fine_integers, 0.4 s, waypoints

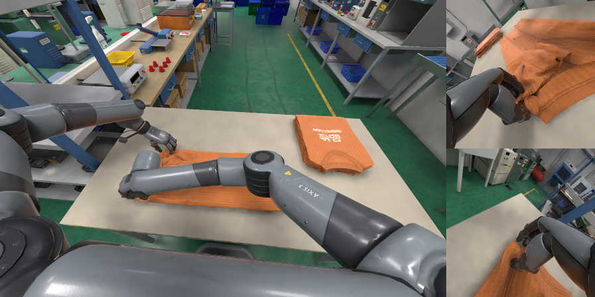R 318 365 19, 0 0 -100, -15 99 0, 39, tips 16 19 123, 26 74 125, 6 75 124, -15 74 121. L 543 329 23, 1 0 -100, 0 100 0, 38, tips 17 -19 123, 26 -74 125, 6 -74 125, -15 -75 121. Base. Head 5 52. Camera 124 6 611, 61 5 -79, 9 -100 0
31841,36541,1908,-2289,31296,3,3897,1650,1874,12349,2599,7391,12480,560,7451,12433,-1504,7448,12120,54328,32942,2275,-58,31362,-57,3843,1659,-1917,12349,2598,-7389,12494,560,-7430,12472,-1506,-7456,12088,0,0,0,877,9090

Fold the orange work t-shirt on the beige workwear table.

32037,35881,1705,-2281,31309,37,459,1853,4560,11667,2450,5678,12089,560,6394,12241,-1450,6450,12126,54351,32340,2052,-52,31366,-6,1995,1658,-2920,12354,2464,-6434,12504,560,-6354,12489,-1447,-6405,12096,5,0,2,859,9084
